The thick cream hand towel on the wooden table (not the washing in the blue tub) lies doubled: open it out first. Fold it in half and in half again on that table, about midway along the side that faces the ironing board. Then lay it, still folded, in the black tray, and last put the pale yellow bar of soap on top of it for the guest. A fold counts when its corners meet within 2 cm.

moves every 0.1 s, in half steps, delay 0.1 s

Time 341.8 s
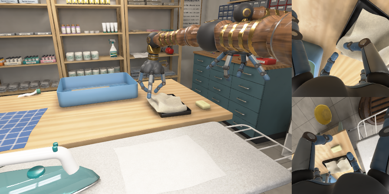C521 R606561480500600500421500438075t500453679i646500658m500547679r354500658e708505462 L506591518493600501599507490035t500529676i643500660m500474675r358500660e558510424

L501524494
L502514493t500504502
Li505500496
L501498492t500501500
Lt500501500
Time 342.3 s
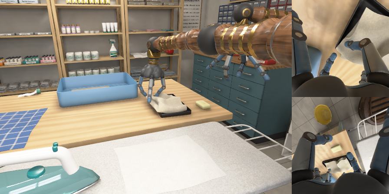C521 R606561480500600500421500438075t500453679i646500658m500547679r354500658e708505462 L506596518493600502599507490045t500532679i642500662m500468679r354500658e559513424

Lt500501500i504500496
hold
hold
L504496489i504500496
Lt500501501
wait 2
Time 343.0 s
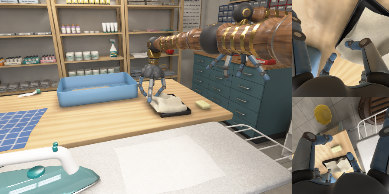C521 R606561480500600500421500438075t500453679i646500658m500547679r354500658e708505462 L506596518493600502599507490045t500533679i643500660m500468679r354500658e561512424

hold
L501502492
L502504493502500499500t500497500i503500497m500502500
Lt500496498i502500498m500505498r501500501
L502498493500500500500t500497500i503500497m500502500r499500500
